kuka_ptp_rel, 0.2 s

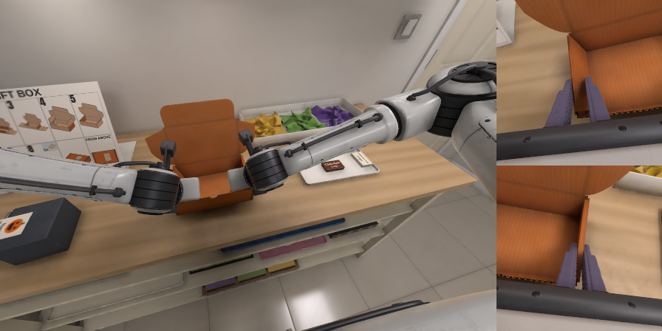R joints 97 29 -114 118 47 -73 99, 508 -96 893, 60 0 -80, 4 -100 3, 9. L joints 104 24 -120 120 52 -77 105, 499 118 902, 61 14 -78, 3 -99 -15, 22. Torso joints 356. Base. Camera 148 -19 1327, 69 -15 -71, -22 -98 0

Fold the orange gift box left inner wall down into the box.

R: PTP_REL {A1 0.02, A2 0.09, A3 0.00, A4 0.10, A5 -0.03, A6 0.00, A7 0.02}
R: GRIP(0.2)
L: PTP_REL {A1 -0.40, A2 2.74, A3 0.20, A4 1.42, A5 -1.81, A6 2.13, A7 0.79}
L: GRIP(11.7)
